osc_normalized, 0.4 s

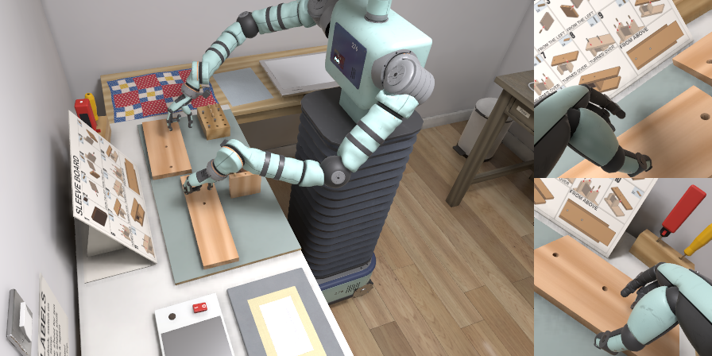R 568 -208 945, 1 28 -96, 100 -4 0, 36, tips 13 6 104, 13 73 105, 5 37 63. L 585 104 939, -2 -27 -96, -100 4 1, 37, tips 13 -5 104, 13 -73 106, 5 -36 62. Base. Camera 746 980 1867, -29 -65 -70, -93 36 5

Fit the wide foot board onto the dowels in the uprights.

[0.180, -0.261, -0.075, -0.035, 0.010, 0.008, 0.10, 0.000, 0.000, 0.000, 0.000, 0.000, 0.000, 0.000, 0.000, 0.000, 0.174, -0.182, -0.052, 0.039, 0.005, 0.011, 0.09, 0.000, 0.000, 0.000, 0.000, 0.000, 0.000, 0.000, 0.000, 0.000, 0.000, 0.000, 0.000]
